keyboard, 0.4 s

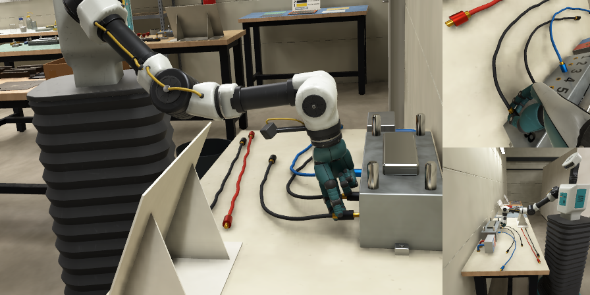R 188 467 1041, 18 81 -55, 11 54 83, 10, tips 18 34 125, 24 60 126, 6 59 125, -10 43 56, -22 41 51. Base. Camera 521, -3 29 96, 100 9 0

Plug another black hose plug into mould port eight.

> d3 r1 s2 l1 x10
